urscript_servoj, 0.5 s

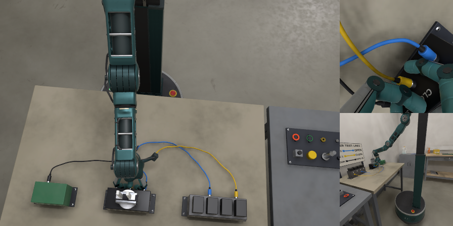R joints -6 37 38 2 -95 6, 568 45 850, 35 -1 -94, 94 -1 35, 32, tips 0 29 106, 19 11 148, -18 10 148. Torso joints 809. Base. Camera 731 146 2020, -36 2 -93, -6 100 4
servoj([-0.0960, 0.6461, 0.6624, 0.0341, -1.6514, 0.1051])
rq_move(201)
set_thumb([0.000, 0.029, 0.106])
set_index([0.019, 0.011, 0.148])
set_middle([-0.018, 0.010, 0.148])
set_torso([0.809])
set_base([0.000, 0.000, 0.0000])

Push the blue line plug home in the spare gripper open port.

servoj([-0.1051, 0.3363, 1.3023, 0.0222, -1.7902, 0.1242])
rq_move(184)
set_thumb([0.000, 0.030, 0.107])
set_index([0.023, 0.013, 0.150])
set_middle([-0.023, 0.013, 0.151])
set_base([0.000, 0.000, 0.0003])
